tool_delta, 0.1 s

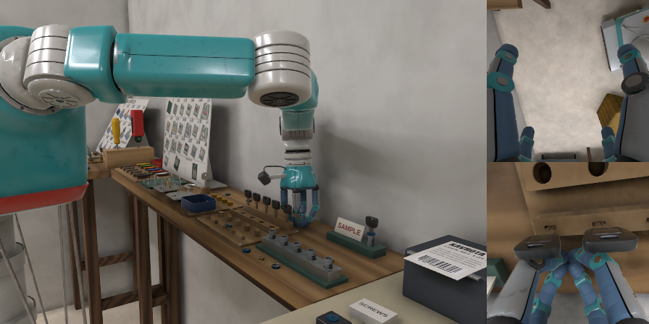R 127 285 852, 5 100 -8, 34 6 94, 5, tips 0 -9 123, 9 0 123, 0 10 124, -9 0 124. L -712 58 1272, 0 100 0, 96 0 -26, 126, tips 0 73 123, 73 0 123, 0 -73 123, -73 0 123. Base. Camera 294, 0 18 98, 100 0 0

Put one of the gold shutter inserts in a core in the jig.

R491490503500500500498t500501500i500500500m500499499r500500500 L500500500t500500500i500500499 B500500500
